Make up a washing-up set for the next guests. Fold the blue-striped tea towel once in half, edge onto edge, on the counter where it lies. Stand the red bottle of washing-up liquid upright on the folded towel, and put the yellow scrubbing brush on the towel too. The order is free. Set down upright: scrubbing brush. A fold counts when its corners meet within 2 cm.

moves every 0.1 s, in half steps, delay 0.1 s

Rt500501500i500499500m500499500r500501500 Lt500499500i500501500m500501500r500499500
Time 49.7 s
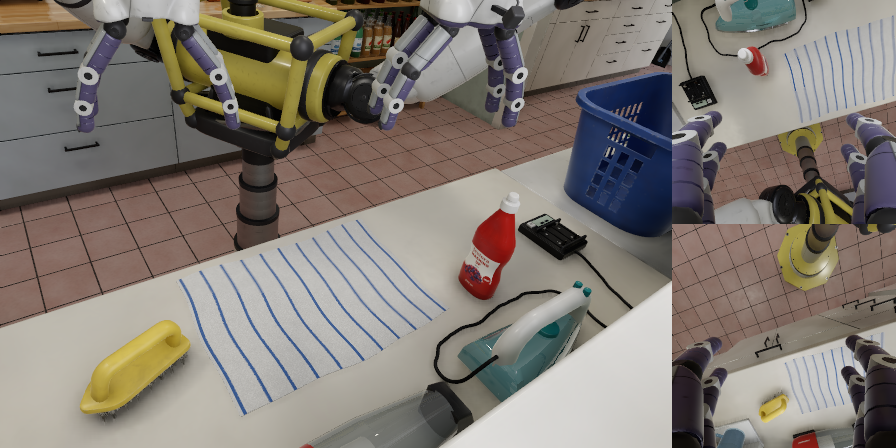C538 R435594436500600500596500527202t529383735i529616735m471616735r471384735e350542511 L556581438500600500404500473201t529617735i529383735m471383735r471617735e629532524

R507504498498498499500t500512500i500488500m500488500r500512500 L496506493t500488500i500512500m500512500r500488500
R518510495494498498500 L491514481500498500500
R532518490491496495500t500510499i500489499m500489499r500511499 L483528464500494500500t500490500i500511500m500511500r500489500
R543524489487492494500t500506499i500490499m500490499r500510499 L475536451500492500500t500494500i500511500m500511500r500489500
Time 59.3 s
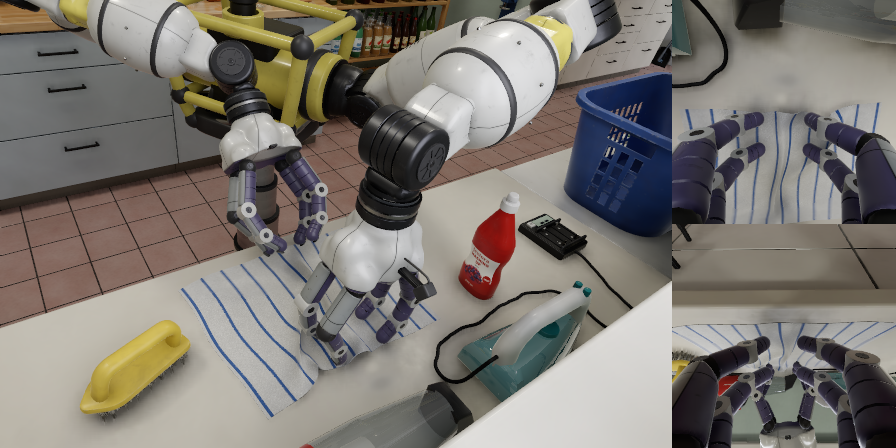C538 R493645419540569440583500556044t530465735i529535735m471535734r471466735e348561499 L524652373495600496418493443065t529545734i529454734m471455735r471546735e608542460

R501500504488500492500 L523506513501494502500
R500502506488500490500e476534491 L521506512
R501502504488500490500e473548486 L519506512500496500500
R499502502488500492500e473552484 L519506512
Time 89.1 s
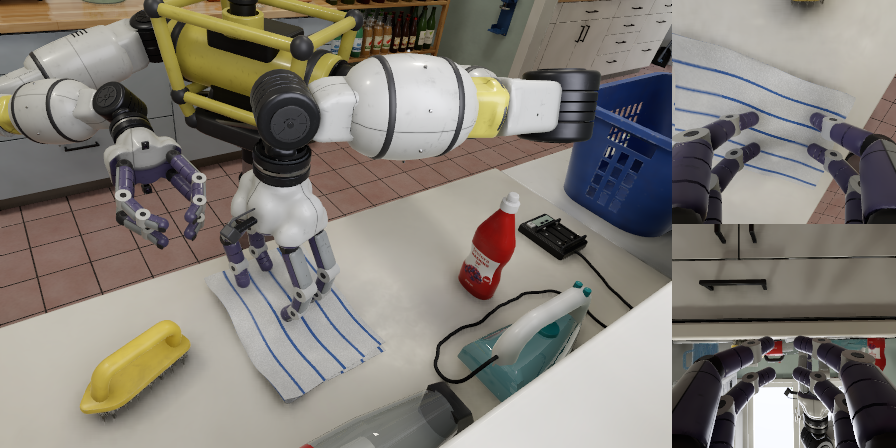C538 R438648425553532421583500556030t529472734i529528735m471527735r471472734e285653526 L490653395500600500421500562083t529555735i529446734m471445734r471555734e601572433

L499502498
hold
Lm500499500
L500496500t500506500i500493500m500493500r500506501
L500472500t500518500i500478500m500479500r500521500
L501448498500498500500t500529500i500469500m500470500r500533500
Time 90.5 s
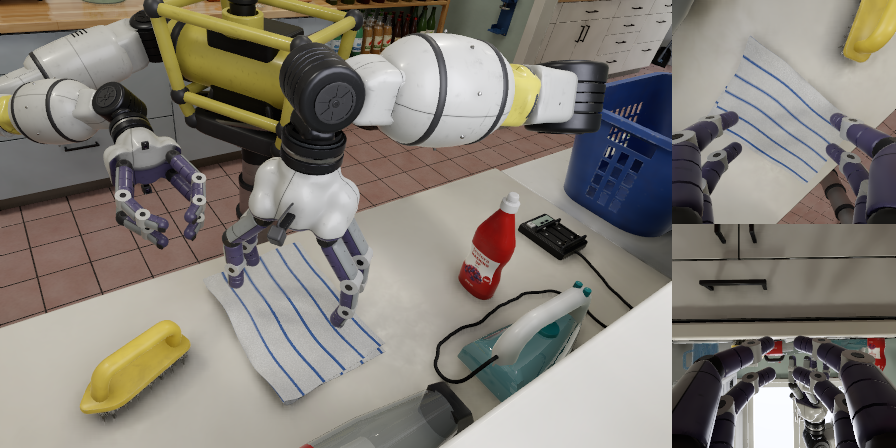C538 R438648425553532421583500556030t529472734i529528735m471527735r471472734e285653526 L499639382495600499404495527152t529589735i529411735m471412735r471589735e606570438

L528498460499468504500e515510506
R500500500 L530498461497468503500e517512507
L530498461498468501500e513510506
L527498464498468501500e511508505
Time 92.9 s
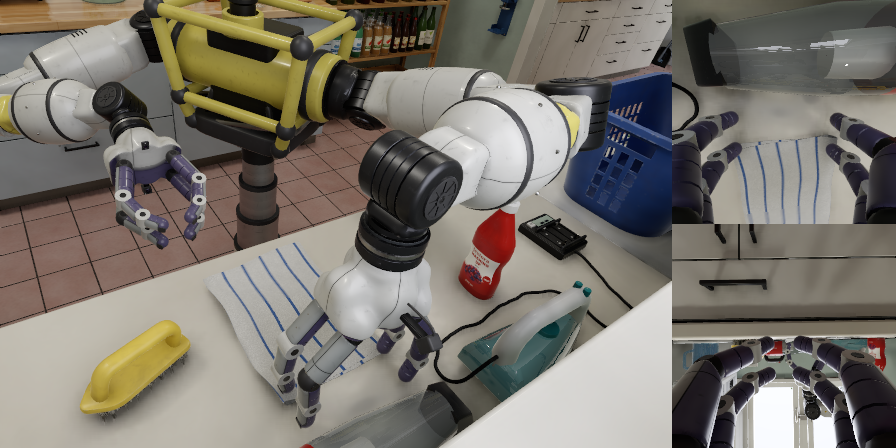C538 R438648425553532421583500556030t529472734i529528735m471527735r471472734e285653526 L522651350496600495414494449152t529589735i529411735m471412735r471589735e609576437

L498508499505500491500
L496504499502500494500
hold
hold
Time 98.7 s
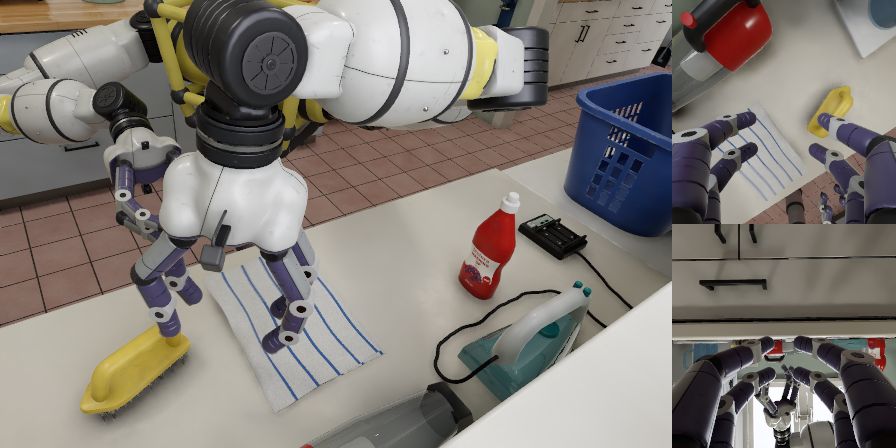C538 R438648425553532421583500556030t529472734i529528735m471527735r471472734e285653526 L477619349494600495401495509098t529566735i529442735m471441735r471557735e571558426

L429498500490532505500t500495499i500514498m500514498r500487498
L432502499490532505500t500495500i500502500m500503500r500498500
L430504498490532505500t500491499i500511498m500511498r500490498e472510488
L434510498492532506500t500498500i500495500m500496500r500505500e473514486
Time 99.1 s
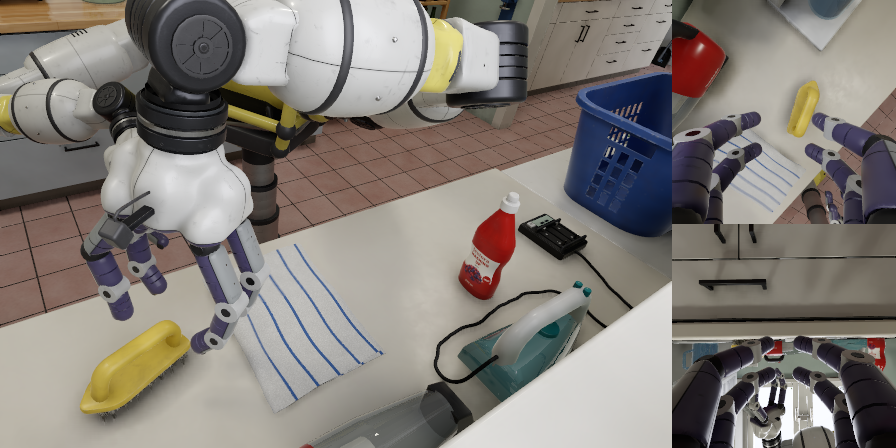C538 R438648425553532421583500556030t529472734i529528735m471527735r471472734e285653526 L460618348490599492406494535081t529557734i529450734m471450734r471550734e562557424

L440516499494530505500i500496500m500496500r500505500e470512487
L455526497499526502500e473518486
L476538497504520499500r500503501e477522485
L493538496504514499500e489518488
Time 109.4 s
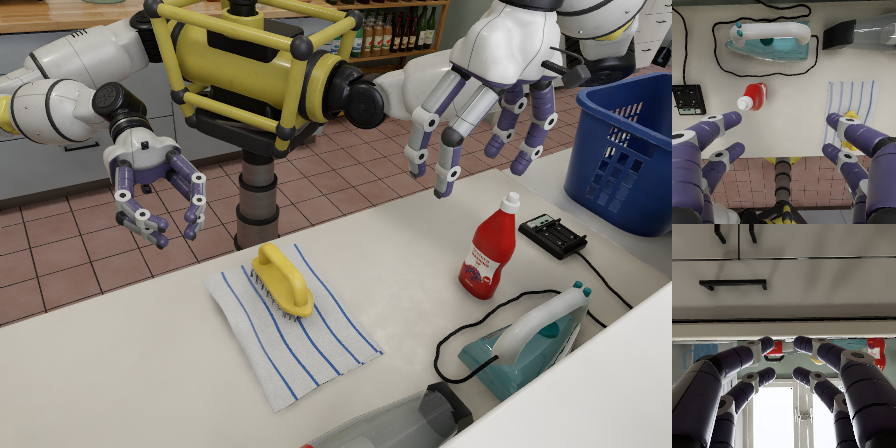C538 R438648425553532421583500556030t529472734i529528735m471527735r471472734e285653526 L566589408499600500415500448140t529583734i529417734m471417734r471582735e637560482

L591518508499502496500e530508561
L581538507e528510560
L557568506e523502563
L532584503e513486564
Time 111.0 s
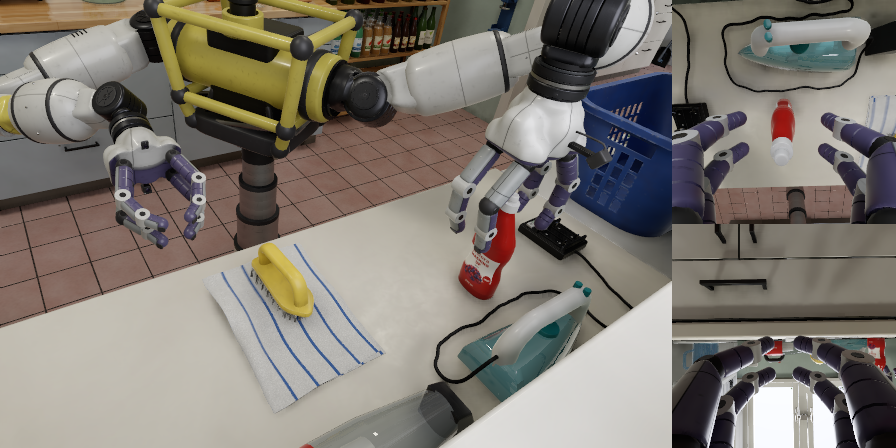C538 R438648425553532421583500556030t529472734i529528735m471527735r471472734e285653526 L586621410501600500414501449117t529571734i529429734m471428734r471572735e647560508

L499554502t500497500i500512500m500512500r500488500
L499540502t500496500i500512500m500512500r500488500
L500522500t500489500i500512500m500512500r500488500
L500508500t500488500i500512500m500512500r500488500
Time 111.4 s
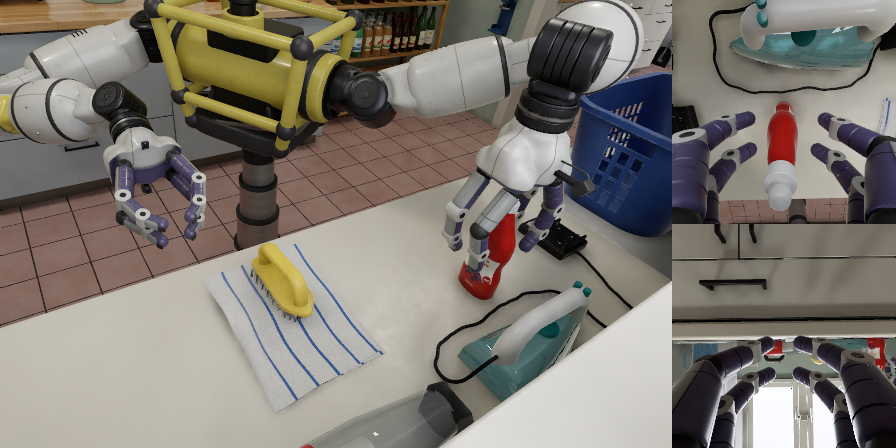C538 R438648425553532421583500556030t529472734i529528735m471527735r471472734e285653526 L586630410501600500414501449100t529567734i529441734m471441734r471560735e648563508

Lt500488500i500512500m500512500r500488500
Lt500488500i500512500m500512500r500488500
Lt500488500i500512500m500512500r500487500
Lt500488500i500512500m500512500r500487500
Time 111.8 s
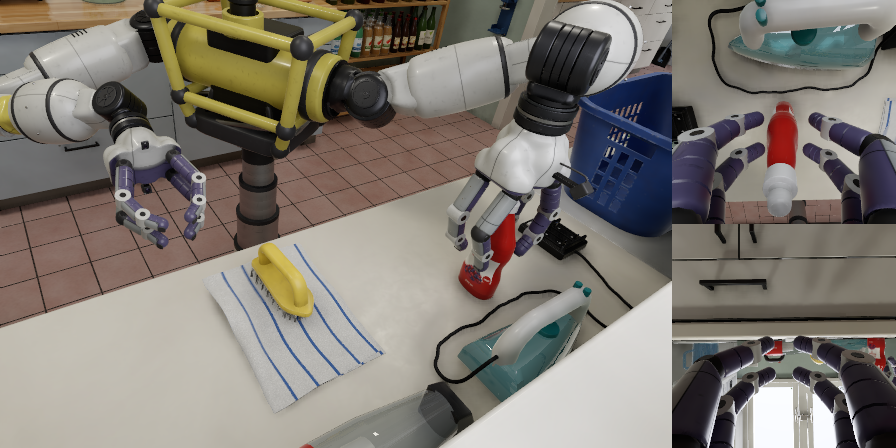C538 R438648425553532421583500556030t529472734i529528735m471527735r471472734e285653526 L586630410501600500414501449068t529550735i529456734m471456734r471545735e649564508

Lt500488500i500512500m500512500r500487500
Lt500488500i500512500m500512500r500487500
Lt500488500i500499500m500511500r500494500
Lt500488500m500501500r500499500
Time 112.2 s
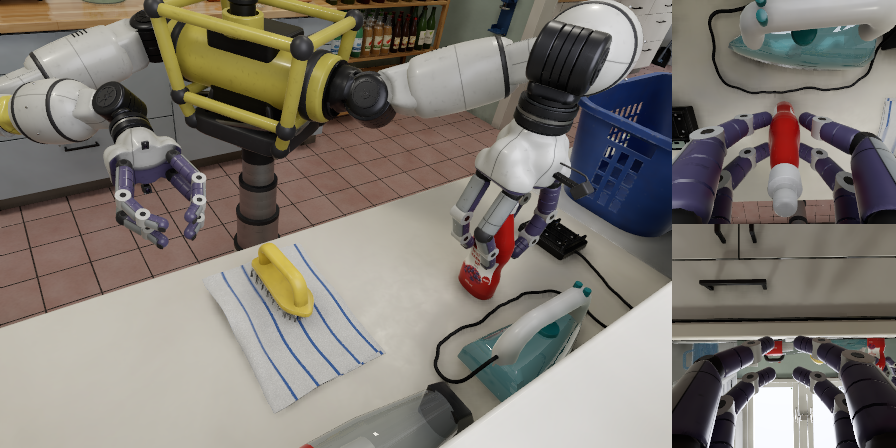C538 R438648425553532421583500556030t529472734i529528735m471527735r471472734e285653526 L586630410501600500414501449039t529533735i529468735m471470735r471530736e649564508

Lt500497498i500509497m500507497r500491497
Lt500489495i500527492m500524491r500475491
Lt500479490i500541484m500540482r500463484
L500500500t500473489i500541483m500542481r500459481
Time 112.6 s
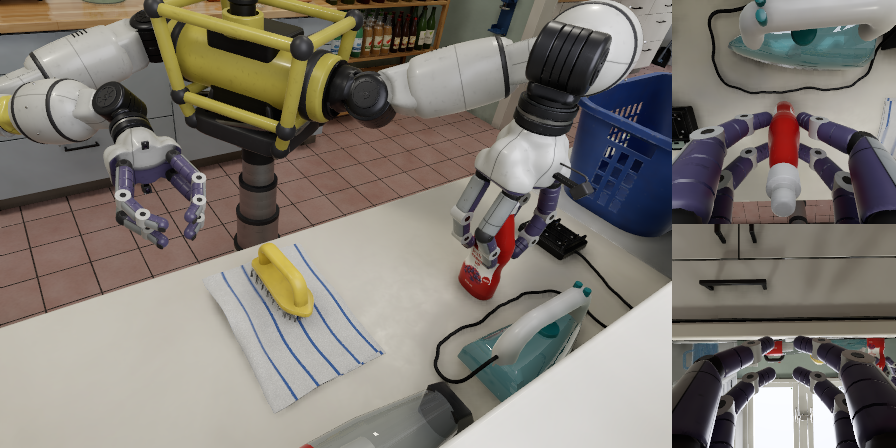C538 R438648425553532421583500556030t529472734i529528735m471527735r471472734e285653526 L586630410501600500414501449036t530532734i529469734m471471734r471528735e649564508

hold
L498490499
L495470496
L486448492
L468428482500498500500e474460476
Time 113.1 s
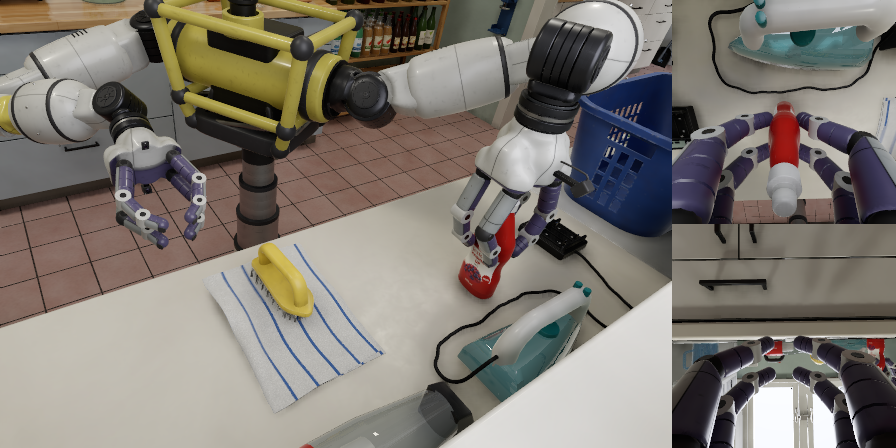C538 R438648425553532421583500556030t529472734i529528735m471527735r471472734e285653526 L586626410501600500414501449035t530531734i529470734m471472734r471528734e647562507

L448436472e462450460
L430460461e454448449
L424486455500498500500e451452446
L418494451e447452445
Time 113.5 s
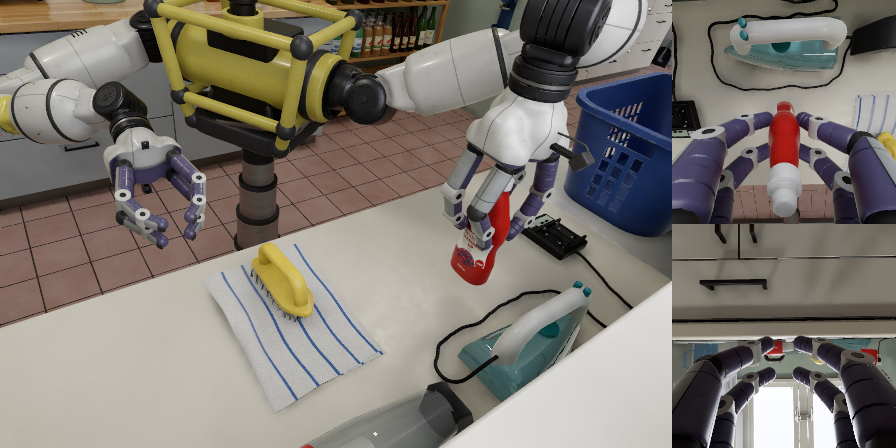C538 R438648425553532421583500556030t529472734i529528735m471527735r471472734e285653526 L575616404502600500414502449035t530531734i529470734m471472734r471528734e640553499

L414496452498498501500
L414496452497498503500
R499500502500500500500 L414498452
L414496450494498505500
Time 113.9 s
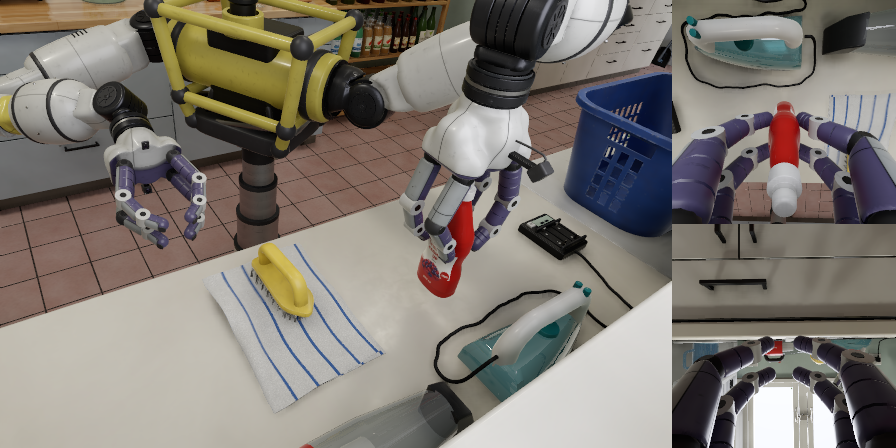C538 R438648425553532421583500556030t529472734i529528735m471527735r471472734e285653526 L555615392503600502415503447035t530531734i529470734m471472734r471528734e622538483

L414496452
L418494453497498503500
L416496451497498503500e440484449
L416500451e453504440
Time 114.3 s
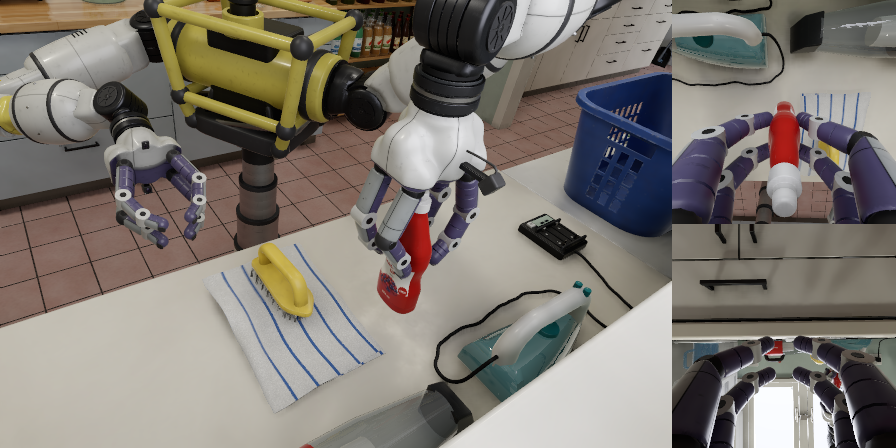C538 R438648425553532421583500556030t529472734i529528735m471527735r471472734e285653526 L538615383503600501416503446035t530531734i529470734m471472734r471528734e609532474

L422512454495498503500e461516439
L434534462e479530444
R500500500 L453550474497498503500e491530458
L479550486e504522478
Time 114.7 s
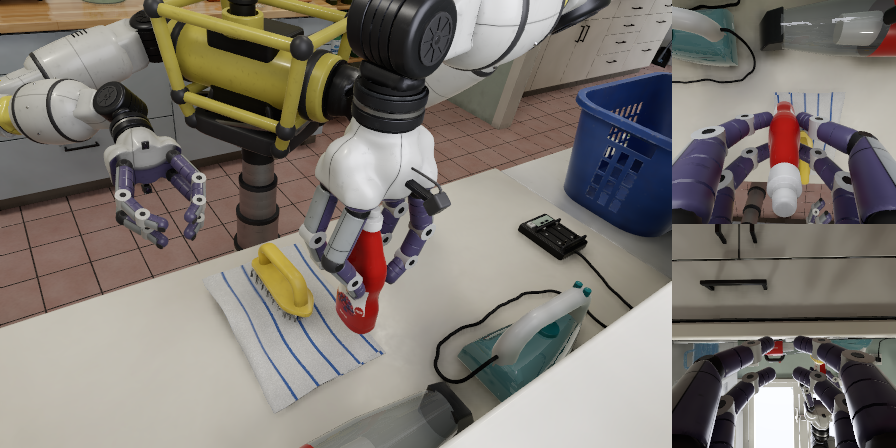C538 R438648425553532421583500556030t529472734i529528735m471527735r471472734e285653526 L521618373503600501416503445035t530531734i529470734m471472734r471528734e598534460

L497536497e516514496
L501522502
L502514501
L502510499
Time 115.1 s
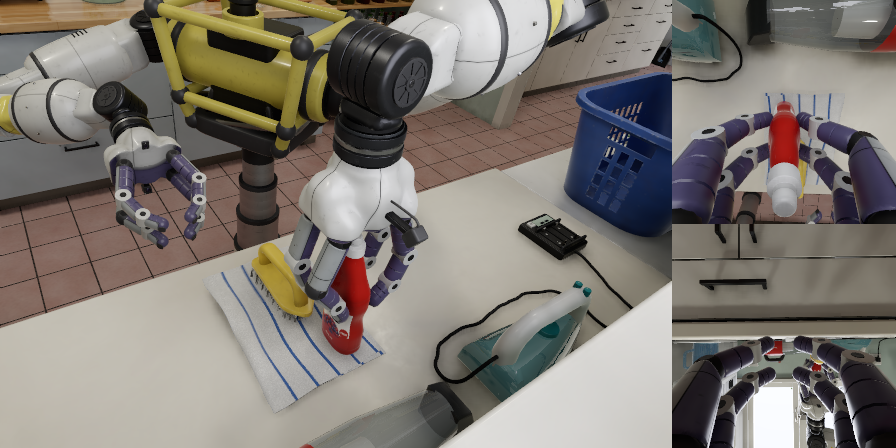C538 R438648425553532421583500556030t529472734i529528735m471527735r471472734e285653526 L518628372502600500417502445035t530531734i529470734m471472734r471528734e598537456

L502506501
hold
L500502500
hold
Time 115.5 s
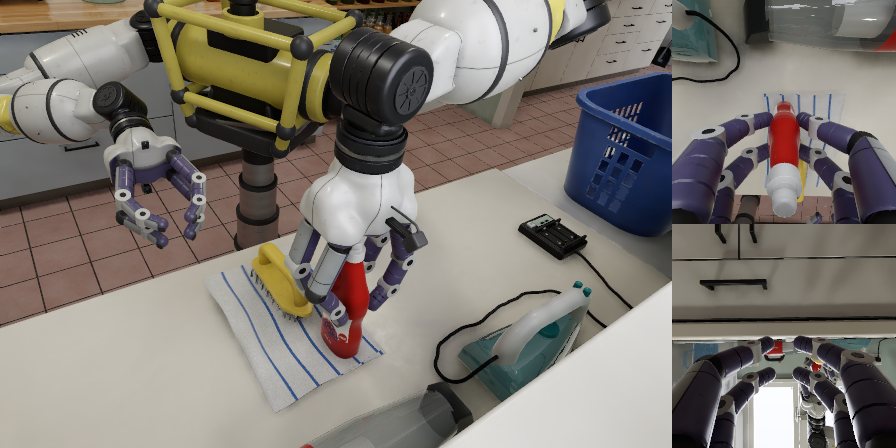C538 R438648425553532421583500556030t529472734i529528735m471527735r471472734e285653526 L518630371502600500417501445035t530531734i529470734m471472734r471528734e599538456

hold
L500498500
hold
L500498500
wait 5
L500500500t499479491i501532487m501532486r501467486
Lt500492497i500513496m500513496r500487496
Lt500501500i500499500m500499500r500501500
Lt500503500i500497500m500497500r500503500
Lt500504500i500496500m500496500r500504500
Lt500516500i500485500m500482500r500518500
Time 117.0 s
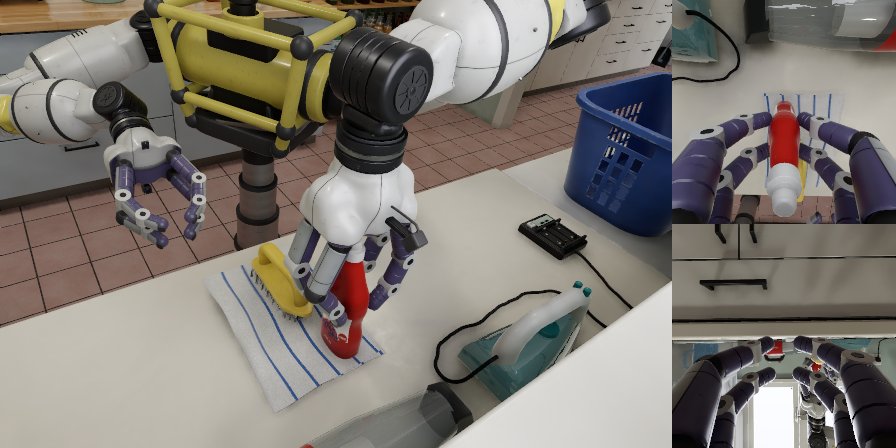C538 R438648425553532421583500556030t529472734i529528735m471527735r471472734e285653526 L518630372502600500417501445041t530534734i529467734m471469734r471531735e599538456

Lt500527501i500472500m500469500r500530500
Lt500521500i500476500m500474500
Li500486500m500486500r500514500
Lr500504500
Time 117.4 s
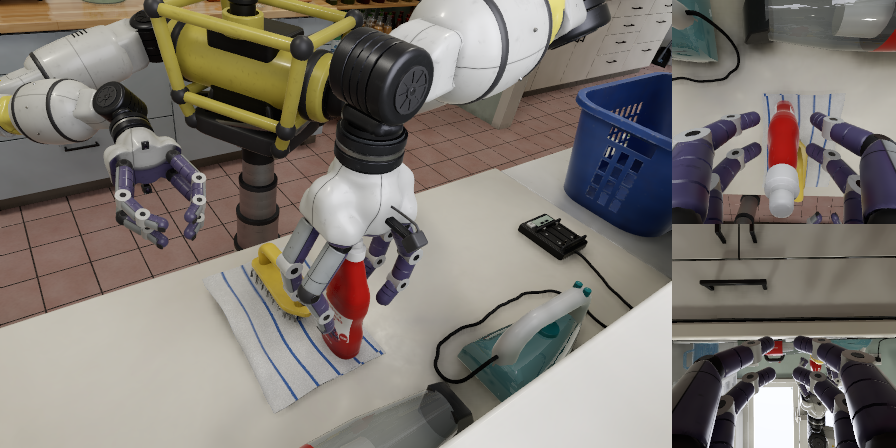C538 R438648425553532421583500556030t529472734i529528735m471527735r471472734e285653526 L518630371502600500417501445089t530558735i529444734m471443735r471556735e599538456

hold
L500490500
L500476500
L500458500
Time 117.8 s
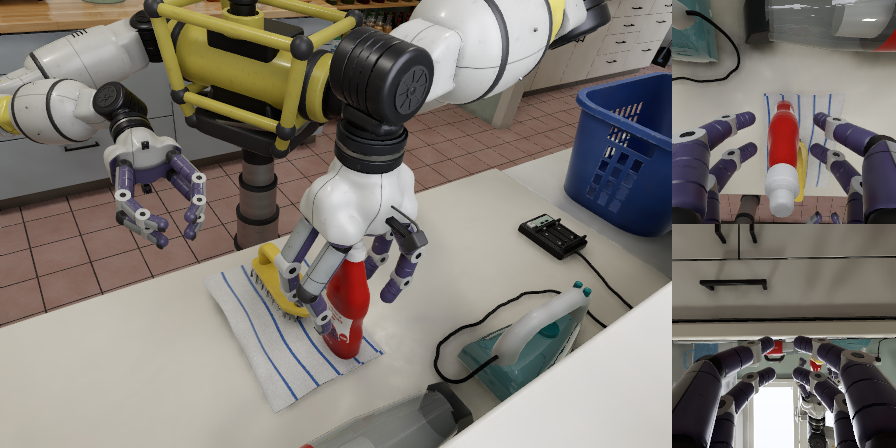C538 R438648425553532421583500556030t529472734i529528735m471527735r471472734e285653526 L518629371502600500417501445094t530560734i529440734m471440735r471560735e599538456

L500442500
L500424500
L500412500
L500404500
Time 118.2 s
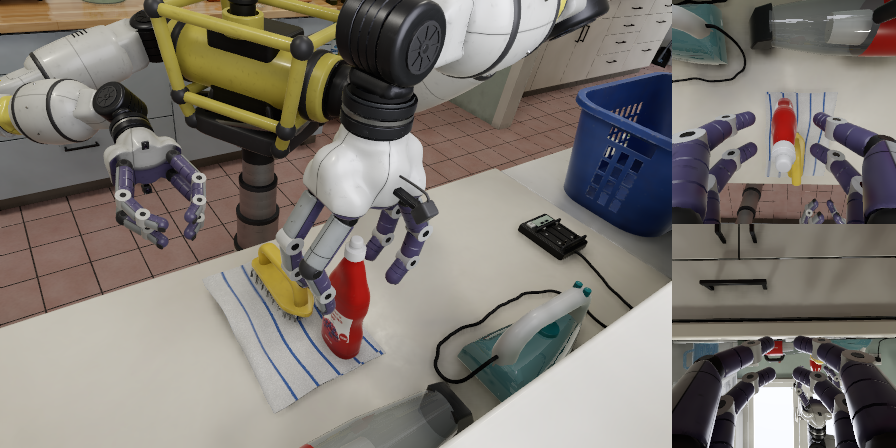C538 R438648425553532421583500556030t529472734i529528735m471527735r471472734e285653526 L518617371501600500417501445094t530560734i529440734m471440735r471560735e597534459

L500406500
L500408506
L503414520
L509432546e510484530
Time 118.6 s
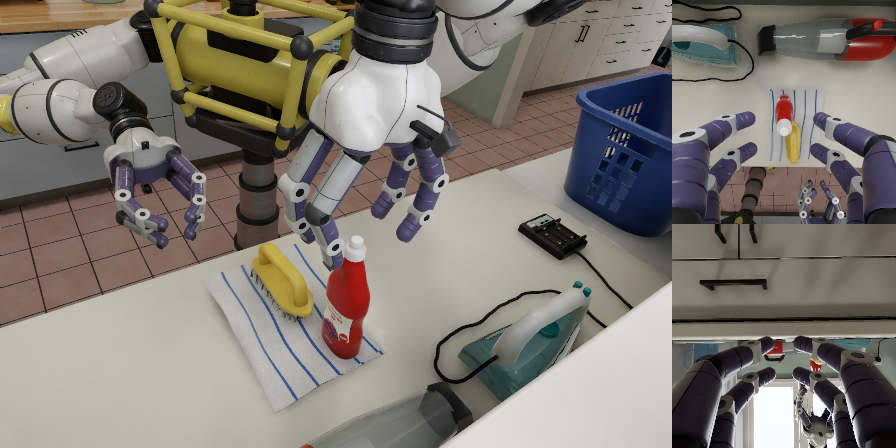C538 R438648425553532421583500556030t529472734i529528735m471527735r471472734e285653526 L519593373501600500417500445095t530560734i529440734m471440735r471560735e592527464

L515454571
L516474573
L512482566
L508490546
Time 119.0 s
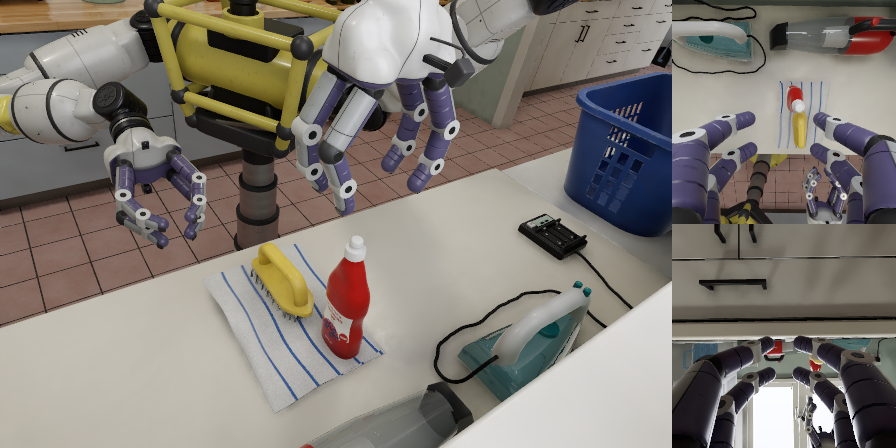C538 R438648425553531421583500556030t529472734i529528735m471527735r471472734e285653526 L521583387501600498417500444095t530560734i529440734m471440735r471560735e600526473

L506496529
L504498514
hold
hold
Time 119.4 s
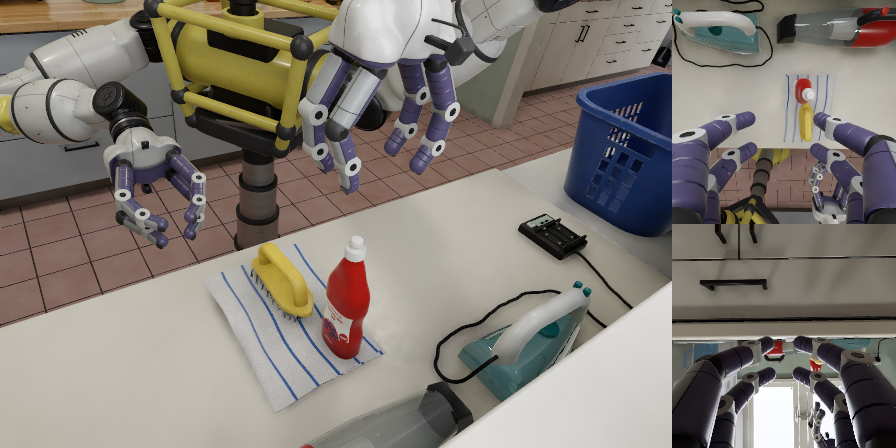C538 R438648425553532421583500556030t529472734i529528735m471527735r471472734e285653526 L522582392501600499417500445095t530560734i529440734m471440735r471560735e601525475

L500502500
hold
hold
hold
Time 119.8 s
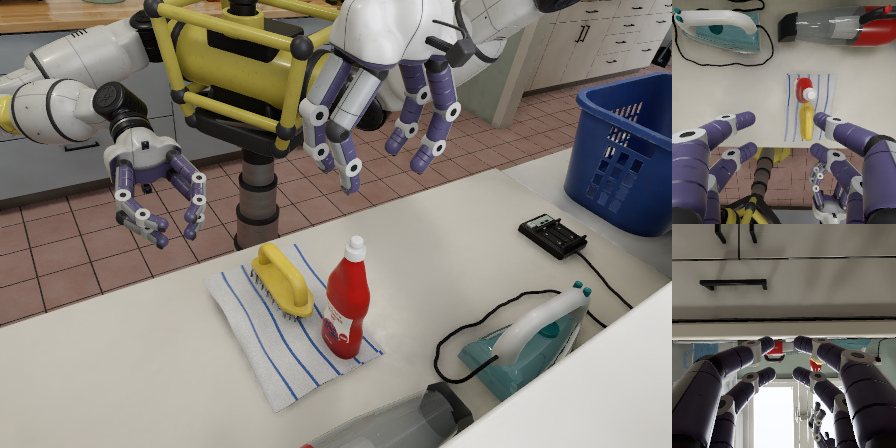C538 R438648425553532421583500556030t529472734i529528735m471527735r471472734e285653526 L523582392502600500417501445095t530560734i529440734m471440735r471560735e601525475

hold
hold
hold
hold
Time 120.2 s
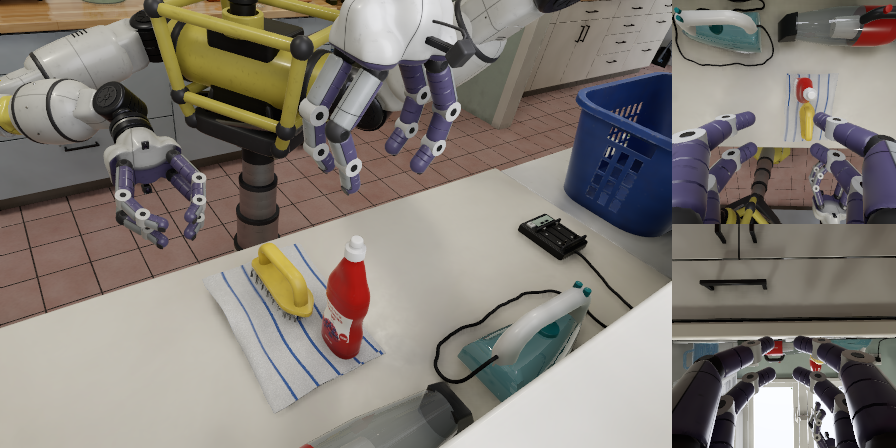C538 R438648425553532421583500556030t529472734i529528735m471527735r471472734e285653526 L523582392502600500417501445095t530560734i529440734m471440735r471560735e601525475

hold
hold
hold
hold
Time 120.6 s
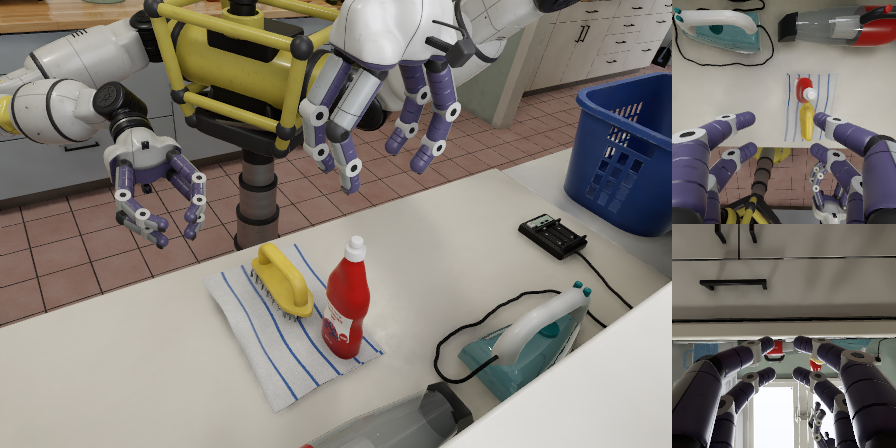C538 R438648425553532421583500556030t529472734i529528735m471527735r471472734e285653526 L523582392502600500417501445095t530560734i529440734m471440735r471560735e601525475

done
